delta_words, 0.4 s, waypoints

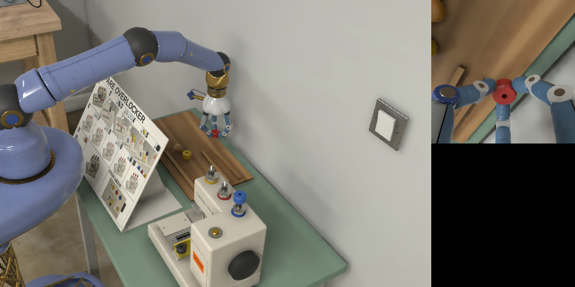R 37 977 1339, 0 100 0, 82 0 57, 23, tips 0 -18 146, 18 10 146, -17 10 146. Base. Camera 1037, 2 61 79, 100 -4 0

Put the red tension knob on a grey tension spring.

R right 6 up 67 near 117 ccw 28 close 15t500507497i491495496m510495496 B500500500
